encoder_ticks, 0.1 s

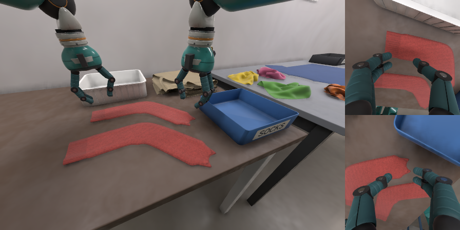R joints 87 25 -73 68 -98 81 3, 533 -1 89, 6 5 -100, -54 -84 -7, 45, tips 0 -31 146, 12 31 147, -12 31 147. L joints 79 66 -78 87 -90 73 -11, 520 311 86, 6 -2 -100, 67 -74 5, 45, tips 0 31 146, 12 -30 147, -12 -30 147. Torso joints 484. Base. Head 8 35. Camera 195 12 257, 81 11 -57, 14 -99 0
3043,2333,1212,2824,933,2975,2085,45,0,-31,146,12,31,147,-12,31,147,2943,2805,1158,3035,1029,2877,1925,45,0,31,146,12,-30,147,-12,-30,147,484,0,0,2048,2139,2446

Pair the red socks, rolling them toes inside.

3039,2298,1200,2773,937,2975,2016,45,0,-32,145,12,30,147,-12,31,147,2924,2800,1151,3009,1032,2875,1853,44,0,32,146,12,-30,147,-12,-30,147,484,0,0,2048,2138,2446
